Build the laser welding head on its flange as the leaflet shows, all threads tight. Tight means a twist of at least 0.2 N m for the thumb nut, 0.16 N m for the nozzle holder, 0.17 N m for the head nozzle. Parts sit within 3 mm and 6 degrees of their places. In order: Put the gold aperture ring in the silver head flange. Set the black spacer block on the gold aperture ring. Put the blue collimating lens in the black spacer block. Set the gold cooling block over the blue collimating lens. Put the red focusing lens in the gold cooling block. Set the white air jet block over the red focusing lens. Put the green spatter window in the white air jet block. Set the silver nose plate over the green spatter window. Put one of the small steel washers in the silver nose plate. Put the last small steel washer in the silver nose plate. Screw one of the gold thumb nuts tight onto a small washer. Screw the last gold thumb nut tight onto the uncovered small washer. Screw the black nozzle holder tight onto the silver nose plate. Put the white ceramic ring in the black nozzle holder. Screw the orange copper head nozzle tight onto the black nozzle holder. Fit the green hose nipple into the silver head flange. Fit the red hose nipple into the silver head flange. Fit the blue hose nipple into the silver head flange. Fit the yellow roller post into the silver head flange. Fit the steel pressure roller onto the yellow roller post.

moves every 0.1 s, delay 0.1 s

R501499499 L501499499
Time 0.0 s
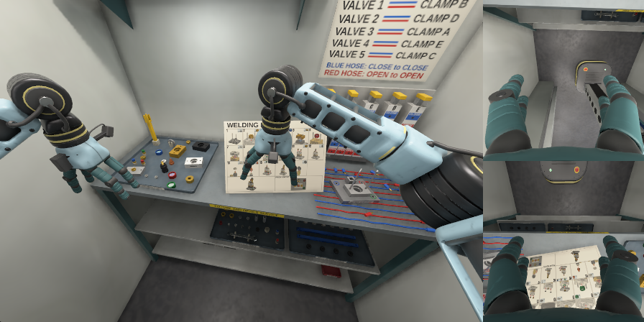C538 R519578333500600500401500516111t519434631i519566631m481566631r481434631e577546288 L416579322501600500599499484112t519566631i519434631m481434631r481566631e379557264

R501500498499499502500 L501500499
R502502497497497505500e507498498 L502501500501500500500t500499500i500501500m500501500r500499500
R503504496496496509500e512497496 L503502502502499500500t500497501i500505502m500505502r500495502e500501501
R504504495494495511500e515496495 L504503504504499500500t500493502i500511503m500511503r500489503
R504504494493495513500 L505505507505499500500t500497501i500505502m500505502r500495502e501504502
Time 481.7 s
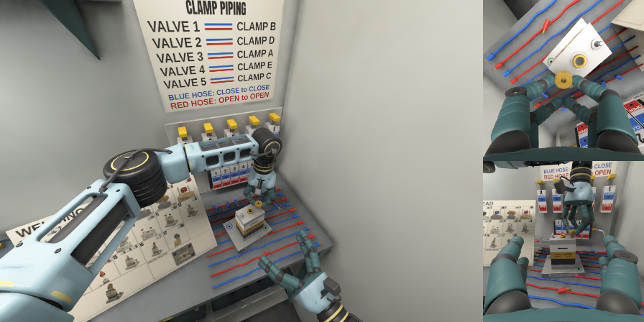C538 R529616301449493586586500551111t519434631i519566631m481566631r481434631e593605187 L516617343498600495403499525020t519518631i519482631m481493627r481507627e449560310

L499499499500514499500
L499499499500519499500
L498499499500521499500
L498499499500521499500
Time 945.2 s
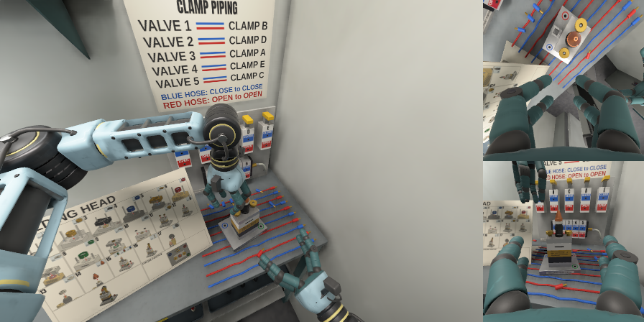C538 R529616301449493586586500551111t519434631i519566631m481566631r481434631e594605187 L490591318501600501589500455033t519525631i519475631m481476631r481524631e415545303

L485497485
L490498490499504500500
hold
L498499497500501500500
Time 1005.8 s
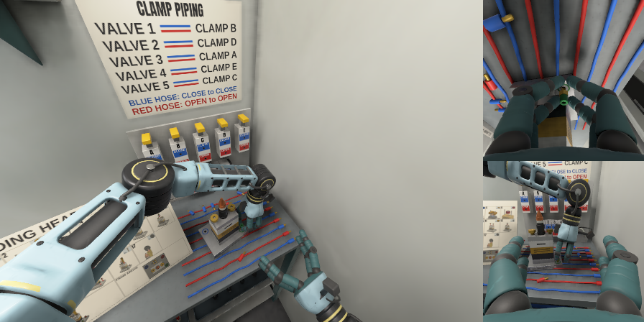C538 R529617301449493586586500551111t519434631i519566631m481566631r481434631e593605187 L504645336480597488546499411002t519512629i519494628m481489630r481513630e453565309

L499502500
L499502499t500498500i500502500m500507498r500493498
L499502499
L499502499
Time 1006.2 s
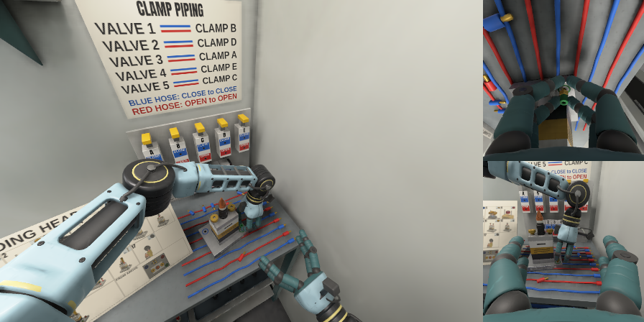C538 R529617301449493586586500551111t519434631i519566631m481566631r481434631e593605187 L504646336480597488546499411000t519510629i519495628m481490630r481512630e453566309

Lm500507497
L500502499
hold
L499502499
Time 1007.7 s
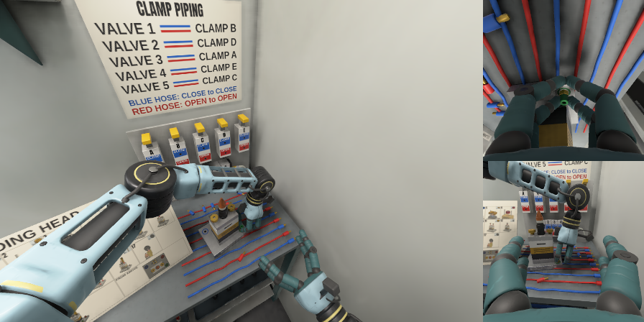C538 R529617301449493586586500551111t519434631i519566631m481566631r481434631e593605188 L504648337480597488546499411000t519510629i519495628m481490630r481512630e453566309

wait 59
L499501499
hold
hold
hold
L499501499
hold
hold
hold
hold
hold
hold
hold
hold
hold
hold
hold
hold
hold
hold
hold
hold
hold
hold
hold
hold
hold
hold
hold
hold
hold
hold
hold
hold
hold
hold
hold
hold
hold
hold
hold
hold
hold
hold
hold
hold
hold
hold
hold
hold
hold
hold
hold
hold
hold
hold
hold
hold
hold
L499500499
L499499499
hold
L499498499
hold
L499497499
hold
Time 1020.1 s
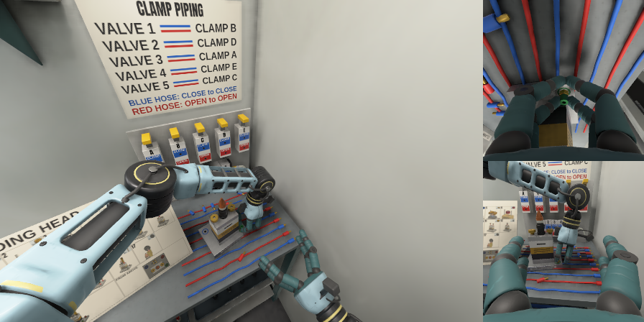C538 R529617301449493586586500551111t519434631i519566631m481566631r481434631e593605187 L504647336480597488546499411000t519510629i519495628m481490630r481512630e453566308

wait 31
L499499499
L499500499t500501500i500498500m500504498r500495498
Lt500505501i500492502m500498500r500500499
L499499499t500508502i500487503m500492501r500505501
L499494499t500507502i500488503m500491501r500506501
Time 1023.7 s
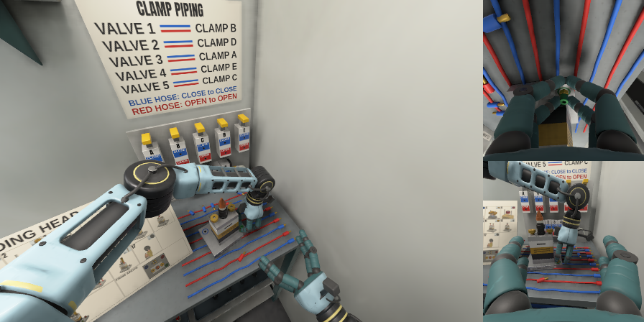C538 R529617301449493586586500551111t519434631i519566631m481566631r481434631e593605187 L504647336480597488546499411009t519514630i519489629m481488630r481514630e453566309

L500489499t500505501i500491502m500492501r500507501
L502480499r500504501
L504473500t500502500i500497500r500503500
L506465499r500501500
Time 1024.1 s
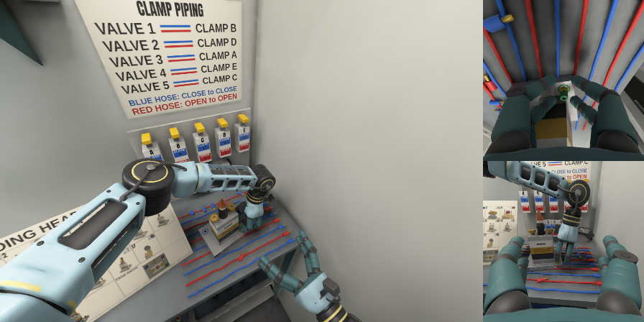C538 R529617301449493586586500551111t519434631i519566631m481566631r481434631e593605187 L505643336480597488546499411022t519519631i519481631m481480631r481520631e453564309

L508459500t500502500i500498500m500499500r500501500
L509455499
L511452499m500499500r500501500
L512450499i500499500m500499500
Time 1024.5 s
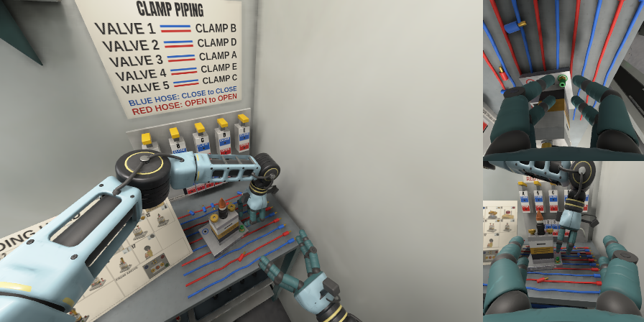C538 R529617301449493586586500551111t519434631i519566631m481566631r481434631e593605187 L508629337480597489546499411026t519521631i519479631m481479631r481520631e453558309

L512450498t500501500i500498500m500499500r500502500
L508450496499499500500m500499500
L503451492500498500500m500499500
L494453487500496500500
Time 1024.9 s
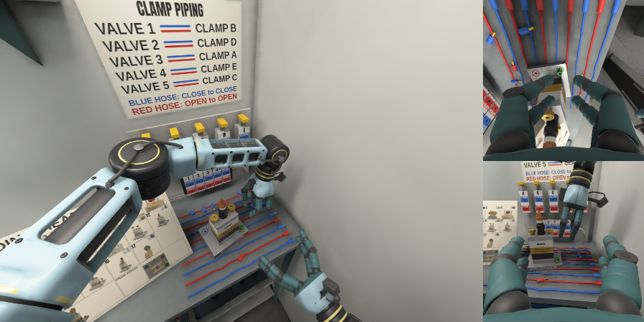C538 R529617301449493586586500551111t519434631i519566631m481566631r481434631e593605187 L511614336481597488547499412028t519522631i519478631m481478631r481522631e454551309

L487455482501494500500t500501500m500499500
L482455479501492500500
L480456477501491500500m500499500r500501500
L479458475501491500500
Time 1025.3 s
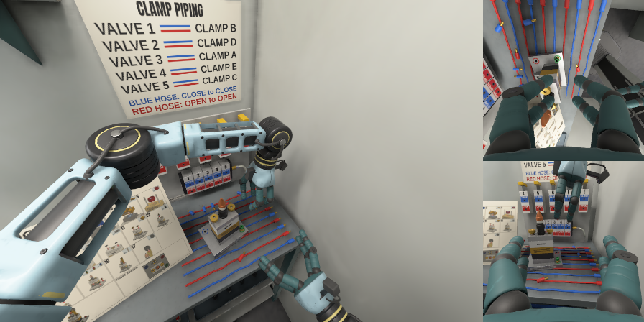C538 R529617301449493586586500551111t519434631i519566631m481566631r481434631e593605187 L507600330482598489553500415029t519523631i519477631m481477631r481522631e447543309

L476463474501490500500
L470472473501490499500e462482493
L464481472501489499500
L459489471501489499500
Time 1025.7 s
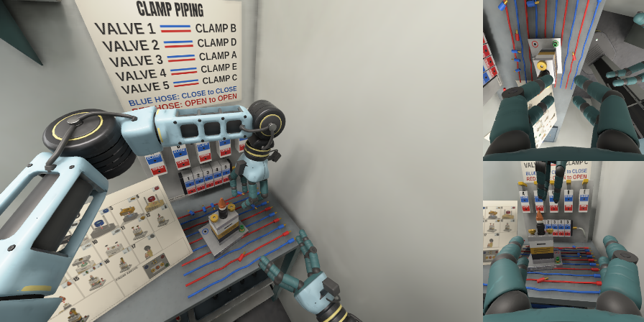C538 R529617301449493586586500551111t519434631i519566631m481566631r481434631e593605188 L499590322484598489561501421029t519523631i519477631m481477631r481523631e435537307

L458493472500490499500
L461495475500491499500
L466496479500492499500
L474497484500493499500
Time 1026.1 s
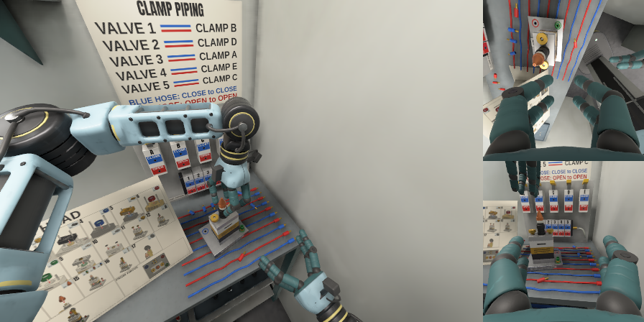C538 R529617301449493586586500551111t519434631i519566631m481566631r481434631e594605188 L489588315487598489568501427029t519523631i519477631m481477631r481523631e421536303

L481498488
L488498492
L494499495
hold
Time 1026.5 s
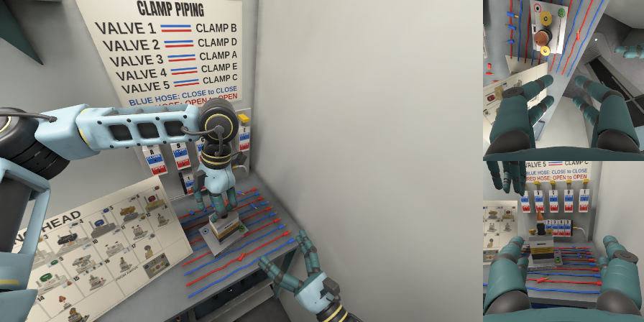C538 R529617301449493586586500551111t519434631i519566631m481566631r481434631e593605188 L483587312488599488572500430029t519523631i519477631m481477631r481523631e416536301

hold
hold
B499502500
L499500499500499500500 B495507501
B489516503
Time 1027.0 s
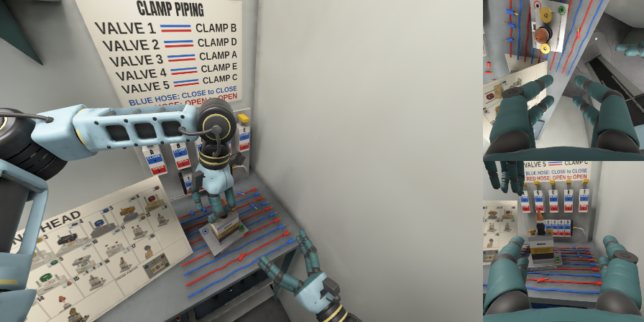C538 R529617301449493586586500551111t519434631i519566631m481566631r481434631e592605187 L482587312488599488572500430029t519523631i519477631m481477631r481523631e414536300

B482525504
B477532505
L495499497 B472539507
B468545508
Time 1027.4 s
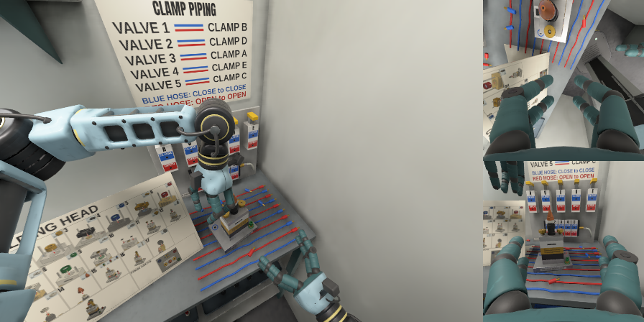C538 R529617300449493586586500551111t519434631i519566631m481566631r481434631e590605186 L482587311488599488572500431029t519523631i519477631m481477631r481523631e411537299

B464550508
B462553509
B460555510
B459556510
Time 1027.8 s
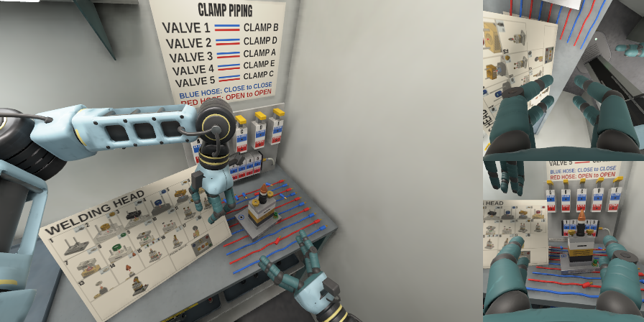C538 R529617301449493586586500551111t519434631i519566631m481566631r481434631e593605187 L482587311488599488572500431029t519523631i519477631m481477631r481523631e415536301

B459556510
B461555509
B463552509
B466547508
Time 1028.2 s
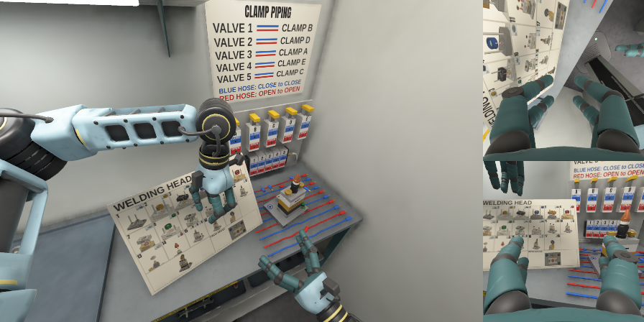C538 R529617301449493586586500551111t519434631i519566631m481566631r481434631e591605187 L483587312488599488572500431029t519523631i519477631m481477631r481523631e413537300

B470542507
B475535506
B480528505
B485520504
